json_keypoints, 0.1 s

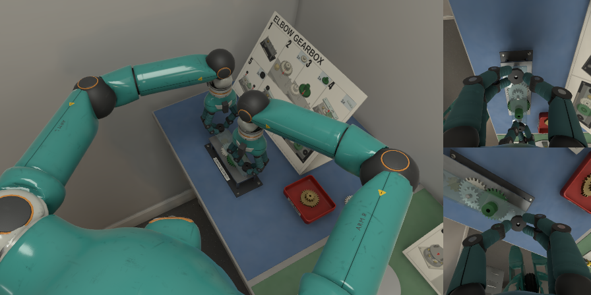R 464 -29 104, 0 2 -100, -17 -99 -2, 16, tips 0 -17 144, 12 16 146, -12 16 146. L 567 87 103, 0 1 -100, 68 -73 -1, 18, tips 0 18 144, 12 -16 145, -12 -17 146. Base. Camera -32 -160 895, 54 22 -81, 37 -93 -1
{"right": {"points": [464.7, -30.4, 223.7, 467.5, -10.6, 104.0, 461.4, -46.4, 103.5], "thumb": [0.0, -17.2, 144.2], "index": [11.5, 16.4, 145.6], "middle": [-11.5, 16.2, 145.5]}, "left": {"points": [566.9, 86.4, 223.3, 579.7, 73.6, 103.2, 554.1, 101.0, 103.4], "thumb": [0.0, 17.8, 144.4], "index": [11.5, -16.2, 145.4], "middle": [-11.5, -17.5, 145.9]}, "base": [0.0, 0.0, 0.000]}

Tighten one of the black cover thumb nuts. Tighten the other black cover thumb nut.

{"right": {"points": [465.5, -31.1, 222.7, 471.5, -20.3, 102.9, 458.7, -37.3, 102.6], "thumb": [0.0, 0.5, 136.4], "index": [11.5, 2.8, 140.9], "middle": [-11.5, 2.5, 140.8]}, "left": {"points": [566.7, 85.8, 223.3, 569.2, 75.6, 103.3, 563.0, 97.3, 103.4], "thumb": [0.0, -0.1, 136.2], "index": [11.5, -3.9, 140.9], "middle": [-11.5, -2.9, 140.6]}}
